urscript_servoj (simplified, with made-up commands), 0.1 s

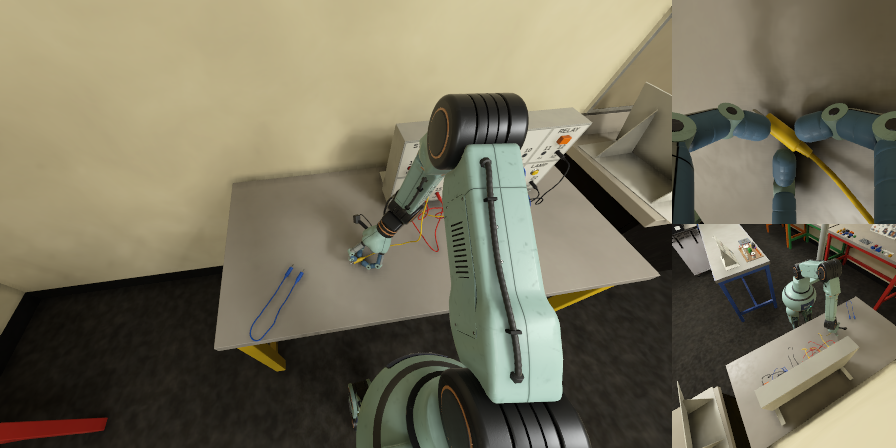R joints 7 52 108 -130 -40 -154, 418 67 6, -13 50 -86, 15 -84 -52, 22, tips 0 -19 133, 16 8 131, -17 10 132. Torso joints 320. Base. Head -9 54. Camera 39 199 762, 58 -9 -81, -15 -99 0
servoj([0.1239, 0.9146, 1.8852, -2.2762, -0.6957, -2.6805])
rq_move(216)
set_thumb([0.000, -0.019, 0.133])
set_index([0.016, 0.008, 0.131])
set_middle([-0.017, 0.010, 0.132])
set_torso([0.320])
set_base([0.000, 0.000, 0.0000])
set_head([-0.1512, 0.9486])

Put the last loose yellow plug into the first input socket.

servoj([0.1206, 0.9276, 1.8755, -2.2791, -0.7006, -2.6753])
rq_move(212)
set_thumb([0.000, -0.019, 0.132])
set_index([0.018, 0.012, 0.134])
set_middle([-0.018, 0.010, 0.133])
set_base([0.000, 0.000, 0.0003])
set_head([-0.1482, 0.9479])
